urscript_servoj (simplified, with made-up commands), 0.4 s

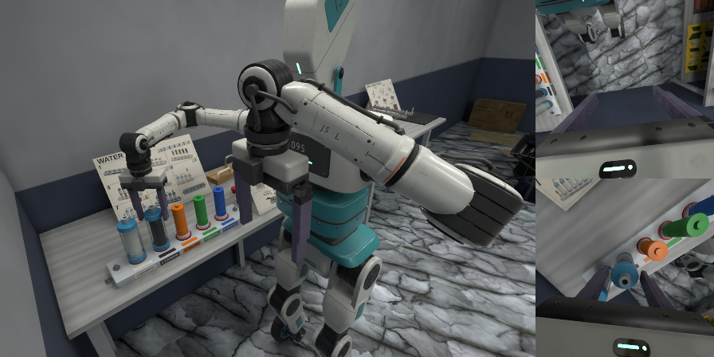R joints 93 67 -93 101 -89 90 168, 450 -366 965, 0 0 -100, -72 69 0, 72. L joints 111 37 -74 98 112 -115 68, 406 170 1186, 0 0 -100, 0 100 0, 128. Torso joints 391. Base. Camera 669 468 1516, -58 -66 -48, -74 67 -2
right: servoj([1.6309, 1.1634, -1.6208, 1.7601, -1.5468, 1.5725, 2.9338])
right: rq_move(111)
left: servoj([1.9337, 0.6508, -1.2934, 1.7160, 1.9623, -2.0006, 1.1932])
left: rq_move(0)
set_torso([0.391])
set_base([0.000, 0.000, 0.0000])

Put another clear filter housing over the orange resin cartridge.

right: servoj([1.6390, 1.1629, -1.6165, 1.7603, -1.5415, 1.5839, 2.7382])
left: servoj([1.9257, 0.6550, -1.2967, 1.7260, 1.9568, -1.9924, 1.1946])
set_torso([0.396])
